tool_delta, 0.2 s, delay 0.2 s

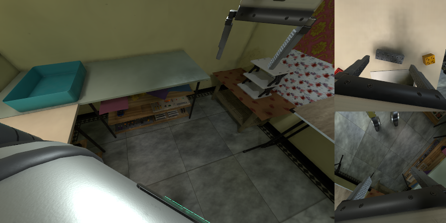R 193 126 279, 0 100 0, -91 0 42, 110. L -687 496 77, 0 100 0, 100 0 -7, 110. Base. Head 25 50. Camera 1346, 0 77 64, 100 0 0

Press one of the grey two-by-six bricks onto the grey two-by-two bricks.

R500500500 L500500509500500500500 B500500500
